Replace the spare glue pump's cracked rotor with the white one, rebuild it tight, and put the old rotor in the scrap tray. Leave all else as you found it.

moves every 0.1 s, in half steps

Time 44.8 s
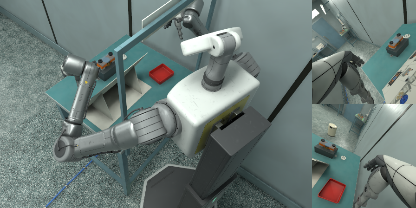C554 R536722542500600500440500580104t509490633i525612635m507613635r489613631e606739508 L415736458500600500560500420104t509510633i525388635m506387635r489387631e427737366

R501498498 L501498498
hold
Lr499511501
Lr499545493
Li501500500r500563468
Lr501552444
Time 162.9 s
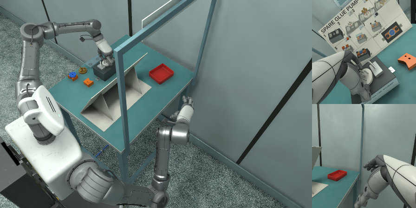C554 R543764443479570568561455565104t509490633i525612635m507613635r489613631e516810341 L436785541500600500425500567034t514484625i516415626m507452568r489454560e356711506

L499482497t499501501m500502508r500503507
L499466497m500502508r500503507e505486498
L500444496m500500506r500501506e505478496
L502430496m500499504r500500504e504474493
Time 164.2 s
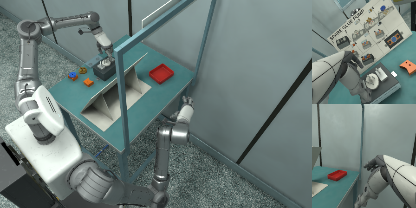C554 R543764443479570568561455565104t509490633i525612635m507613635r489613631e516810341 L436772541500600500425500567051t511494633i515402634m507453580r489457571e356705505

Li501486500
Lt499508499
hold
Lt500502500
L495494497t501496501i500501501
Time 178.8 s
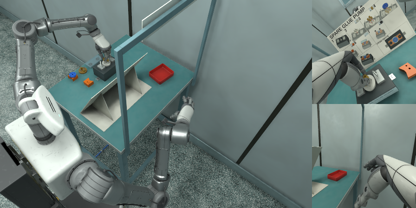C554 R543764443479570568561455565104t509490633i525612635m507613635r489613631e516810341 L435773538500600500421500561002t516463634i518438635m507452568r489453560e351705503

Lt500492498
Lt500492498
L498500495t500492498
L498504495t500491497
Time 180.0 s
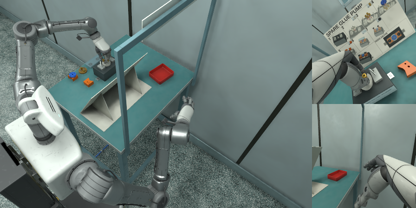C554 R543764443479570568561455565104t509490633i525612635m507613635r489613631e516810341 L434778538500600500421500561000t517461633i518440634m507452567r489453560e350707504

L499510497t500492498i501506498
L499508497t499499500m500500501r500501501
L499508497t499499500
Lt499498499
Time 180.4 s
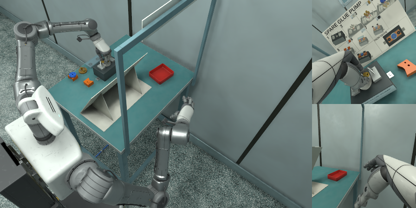C554 R543764443479570568561455565104t509490633i525612635m507613635r489613631e516810341 L434781538500600500421500561000t517459633i518442634m507452568r489454561e351708504

Lt500499500i500501500m500500501
Lt499500500m500500502r500500502
Li500500501m500500503r500501502
Lm500501503r500501503
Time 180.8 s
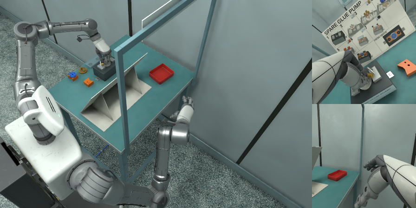C554 R543764443479570568561455565104t509490633i525612635m507613635r489613631e516810341 L434781538500600500421500561000t517460633i518442634m507452570r489454563e351708504

Li500501500
Lr500500501
Li500500499m500499499r500500499
Lt500501500i500499500
hold
Lt500502500i500499500
Li500498500
Lt499504500i499495500
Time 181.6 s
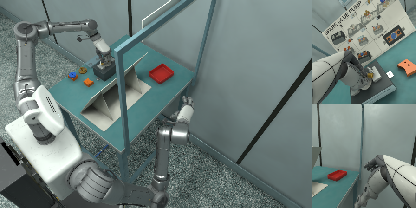C554 R543764443479570568561455565104t509490633i525612635m507613635r489613631e516810341 L434781538500600500421500561000t517462633i518440634m507452571r489455563e351708504

L500496496i499494500m500501502r500500501
L500486496t499504501i499494501m500500502r500501504
L499466497i499496501m499499504r500501506
L494448499500494500500i499497501m499499504r500501506e495480493
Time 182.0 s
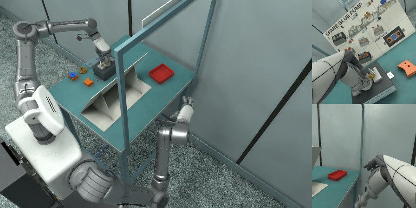C554 R543764443479570568561455565104t509490633i525612635m507613635r489613631e516810341 L434779538500600500421500561007t516466634i517434635m507452573r489456566e350707504

L478434499500476500500t500501500m500500502e468468480
L459438500500456500500t500501500m500500502
L440468501500436500500m500500502r500500501
L430496503500426500500
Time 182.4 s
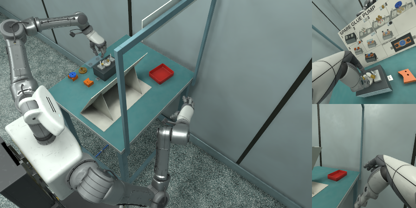C554 R543764442479570568561455565104t509490633i525612635m507613635r489613631e516810341 L426767539499600500406499535010t516467634i516431636m507452577r489457571e337701497

L429506504498422499500m500500502
L429510504500420500500
L429510504502420501500
L428510502503420499500m500501501
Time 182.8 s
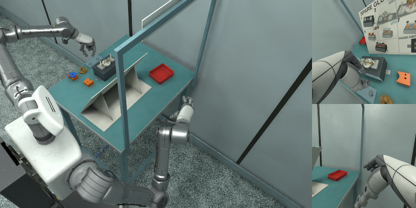C554 R543764443479570568561455565104t509490633i525612635m507613635r489613631e516810341 L411769541499600499403499477010t516467634i516431636m507452579r489456571e317702486

L428512502501420498500
L433526502501424498500m500501501
L441548504502432501500
L455570503502448501500m500500501
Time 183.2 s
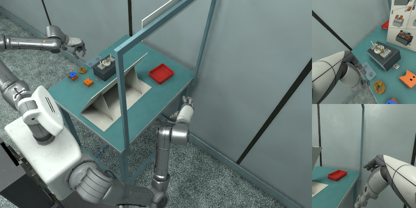C554 R543764442479570568561455565104t509490633i525612635m507613635r489613631e516810341 L397775542500600499430500429009t516467634i516431636m507453580r489456571e306704476

L475584500502474501500
L493578496
L500544496
hold
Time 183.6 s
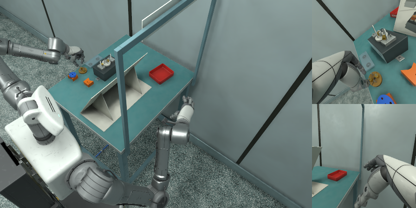C554 R543764443479570568561455565104t509490633i525612635m507613635r489613631e516810341 L394790542500600499438499421009t516468634i516431636m507453580r489456571e308705479

hold
hold
hold
hold
hold
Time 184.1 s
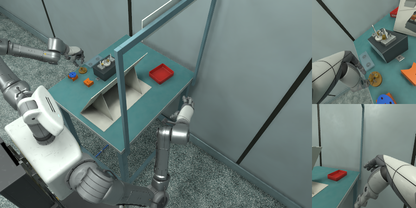C554 R543764443479570568561455565104t509490633i525612635m507613635r489613631e516810341 L394790542500600500438500421009t516468634i516431636m507453580r489456571e308705478

L502520501
L503542504
L501544503500498500500
L501530498
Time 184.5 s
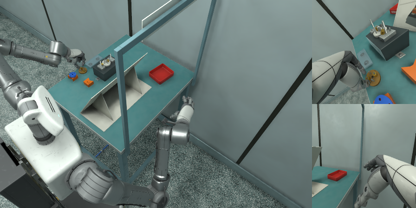C554 R543764443479570568561455565104t509490633i525612635m507613635r489613631e516810341 L394797543500600500438499421009t516468634i516431636m507453580r489456571e310707481

L499514497
hold
hold
hold
Lt500499500i500503500
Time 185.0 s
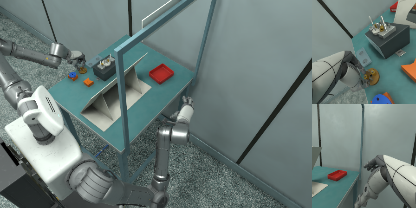C554 R543764443479570568561455565104t509490633i525612635m507613635r489613631e516810341 L394799543500600500439500421009t516468634i516431636m507453580r489456571e311707482

Lt501496500i501506500
L500496496i501506500
Lt501496500i501507499
Lt501496500i501506499
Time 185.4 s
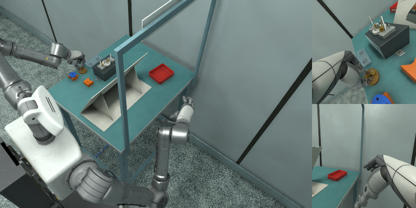C554 R543764443479570568561455565104t509490633i525612635m507613635r489613631e516810341 L394799543500600500439500421003t516464634i517437636m507453580r489456571e311707482

Lt500498499i500503499
Lt501494498i501507498m500500498r500500498
Lt501490497i502510497m500500496r500500497
Lt501490497r500500497
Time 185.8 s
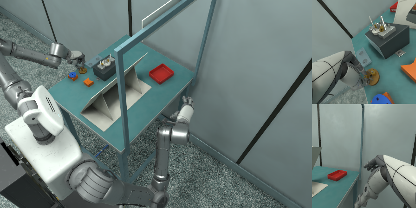C554 R543764443479570568561455565104t509490633i525612635m507613635r489613631e516810341 L394799543500600500439500421002t516464634i518439636m507453578r489456569e311707482

Lt501490497i501510496m500500497r500500497
L501494498t501490497m500500497r500500497
L499480497t501490497m500500497r500500497
L500462496t501490497i502510497m500500497r500500497
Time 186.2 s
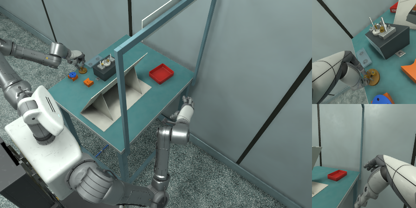C554 R543764443479570568561455565104t509490633i525612635m507613635r489613631e516810341 L394798543500600500439500421002t516463634i517439635m507452575r489456566e310707482

L500446496t501490497m500500497r500499497
L506436497
L524424497t501490497m500500497r500499498
L546414500
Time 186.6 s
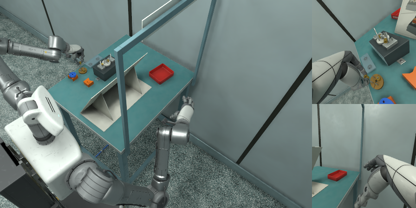C554 R543764443479570568561455565104t509490633i525612635m507613635r489613631e516810341 L396785543500600500439500421001t516463634i518439636m507452571r489455562e308705479

L566416500t501490497m500500497r500499498
L578426499
L590446499e559484546
L598464499e573484554
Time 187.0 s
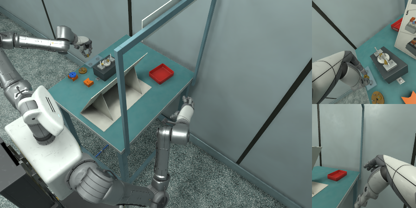C554 R543764443479570568561455565104t509490633i525612635m507613635r489613631e516810341 L412770543500600499439499421001t516463634i518439636m507452568r489454561e316703485

L605472500e584484555
L598490499
L572518498
L540542497
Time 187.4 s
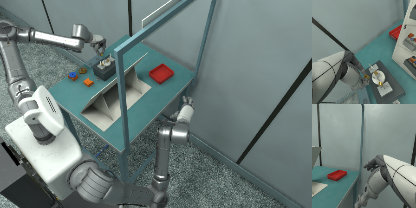C554 R543764443479570568561455565104t509490633i525612635m507613635r489613631e516810341 L432769543499600499439499421001t516463634i518439636m507452568r489454560e332701495

L515534497
L501512498
hold
hold
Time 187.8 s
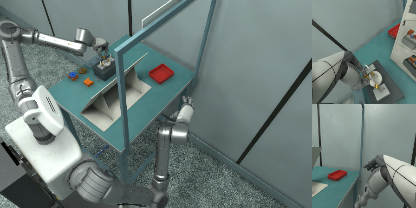C554 R543764443479570568561455565104t509490633i525612635m507613635r489613631e516810341 L434773543500600500439500421001t516463634i518439636m507452568r489454560e334702497

hold
hold
hold
L501500498
L503502499
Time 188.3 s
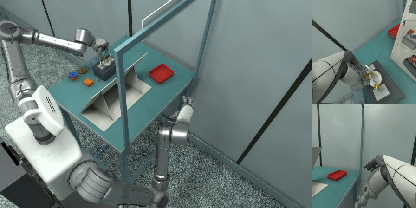C554 R543764443479570568561455565104t509490633i525612635m507613635r489613631e516810341 L434774543500600500439500421001t516463634i518439636m507452568r489454560e334702497

L503506499
L501508498
L499510497
L497510496
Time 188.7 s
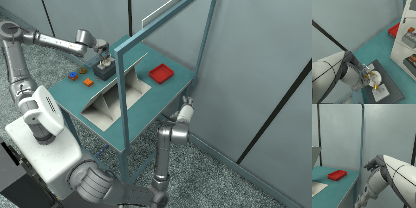C554 R543764443479570568561455565104t509490633i525612635m507613635r489613631e516810341 L434776544500600500439500421001t516463634i518439636m507452568r489454560e335703497

L500510496
L500508496
L499508497
L499508497
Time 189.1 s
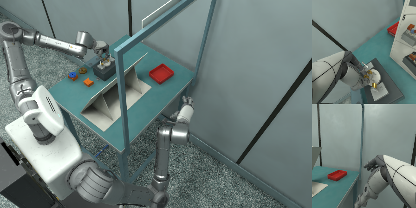C554 R543764443479570568561455565104t509490633i525612635m507613635r489613631e516810341 L434779543500600500439500421001t516463634i518439636m507452568r489454560e335704498

L501510498
L501510498
L500508496
L500502496
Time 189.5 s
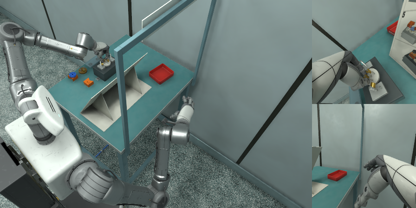C554 R543764443479570568561455565104t509490633i525612635m507613635r489613631e516810341 L434781543500600500439500421001t516463634i518439636m507452568r489454560e335705498

hold
hold
Lt501494499i500506498m500499500r500499500
Lt500499500i500501500m500499500r500499500
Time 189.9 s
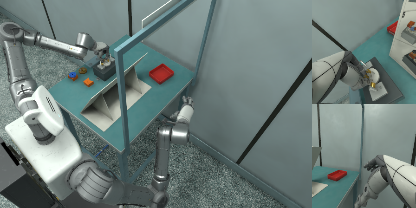C554 R543764443479570568561455565104t509490633i525612635m507613635r489613631e516810341 L434781543500600500439500421002t516464634i517439636m507452568r489454560e335705498

Lt500501500i500499500m500501500r500501500
L499498497500502500500m500501500r500501500
Li500499500
L501498498501498498500t500501500i500499500
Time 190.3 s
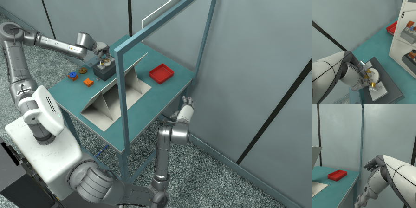C554 R543764443479570568561455565104t509490633i525612635m507613635r489613631e516810341 L434781543500600500438500421004t516465634i518437636m507453568r489455560e335705498

Lt500504500i500496500
L499492497500500500500t500505499i500495499
L499474497t500502500
L496454498i499497500m500500502r500501503
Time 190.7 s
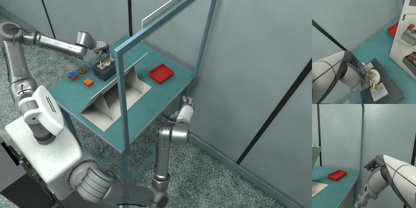C554 R543764443479570568561455565104t509490633i525612635m507613635r489613631e516810341 L434777544500600500439500421010t515469634i518432635m507453568r489455561e335704498

L479438493m500503504r500501506
L456436489503500499500t500499500m500501508r500501507
L429464484504500497500m500500506r500501506
L406500480504500497500m500500504r500501505
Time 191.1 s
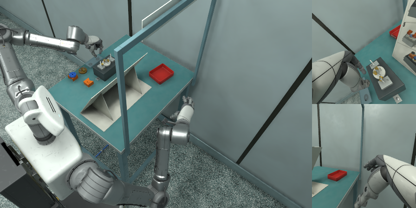C554 R543764442479570568561455565104t509490633i525612635m507613635r489613631e516810341 L423768542502600502439503421009t516468634i517431636m507454576r490456569e325702491

L392520480504500497500m499500502
L394526481505500496500m499500502
L412544481504500497500m500500502
L435564485503500499500m500499502
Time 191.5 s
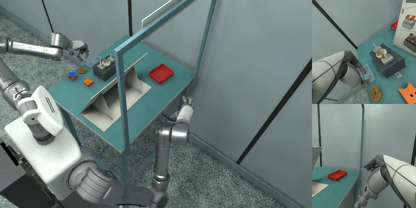C554 R542764442479570568561455565104t509490633i525612635m507613635r489613631e516810341 L402776538504600505439507421009t516468634i517431636m507455578r490457571e308704478

L466580491m500499502
L489580496
L499554497m500499501
hold
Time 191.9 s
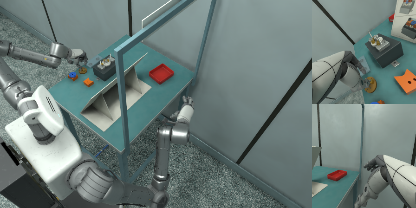C554 R543764443479570568561455565104t509490633i525612635m507613635r489613631e516810341 L400790538504600505439507421010t516468634i517431636m507453580r490457571e308706479

hold
hold
hold
hold
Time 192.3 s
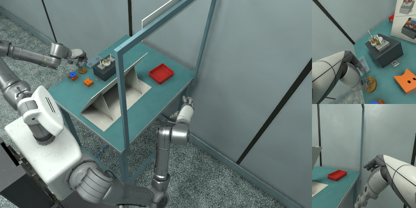C554 R543764443479570568561455565104t509490633i525612635m507613635r489613631e516810341 L399790538504600505439507421010t516468634i517431636m507453580r490457571e308706479

hold
hold
L499520497
L499542497
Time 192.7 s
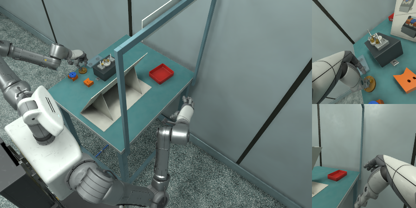C554 R543764442479570568561455565104t509490633i525612635m507613635r489613631e516810341 L399793538504600505439507421010t516468634i517431636m507453580r490457571e309706480

L501544498
L502530496
L500514496
hold
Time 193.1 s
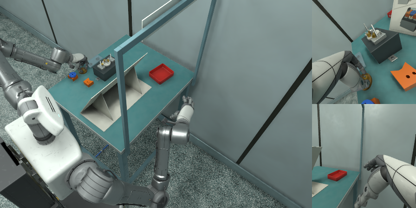C554 R543764443479570568561455565104t509490633i525612635m507613635r489613631e516810341 L400799538504600505439507421010t516468634i517431636m507453580r490457571e311707482

hold
hold
Li500502500
Lt500496501i500506500
hold
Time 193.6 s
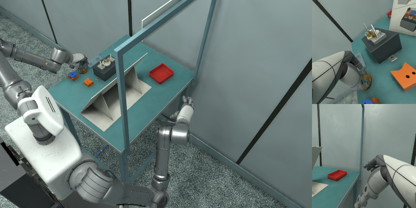C554 R543764443479570568561455565104t509490633i525612635m507613635r489613631e516810341 L400799538504600505439507421006t516466635i517434636m507453580r490457571e311708483

Lt501496500i501506500
Lt501494500i501506500
Lt500497499i500502499
L499498497t501493498i501506498m500500499r500500499
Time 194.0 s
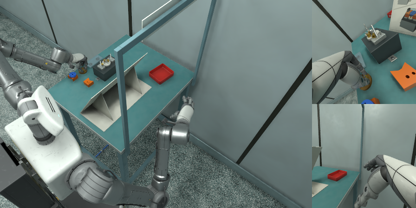C554 R543764443479570568561455565104t509490633i525612635m507613635r489613631e516810341 L400799538504600505439507421003t516464635i517437636m507453580r490457571e311707482

Lt501489496i501510496m500500496r500500497
L499494497t501489496
L499478497t501490497i502511496m500500497r500500497
L501458498t501490497m500500497r500500497
